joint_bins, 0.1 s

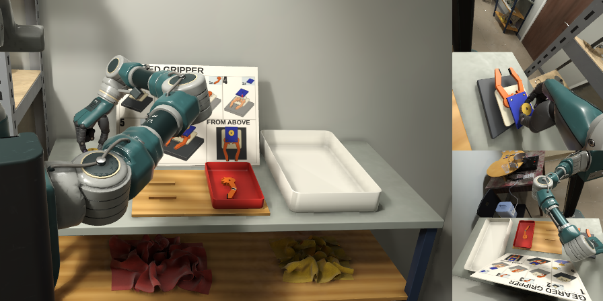R joints 108 51 -115 66 141 -86 -94, 562 -278 83, 0 -1 -100, -22 98 -1, 11, tips 15 28 124, 16 65 125, 7 44 69, -10 40 61, -21 40 55. Torso joints 584. Base. Camera -683 12 656, 80 -44 -41, -46 -89 7

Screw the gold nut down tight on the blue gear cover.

139 139 118 149 119 158 169 0 128 128 128 128 128 128 128 128 128 128 128 128 128 128 128 128 128 128 128
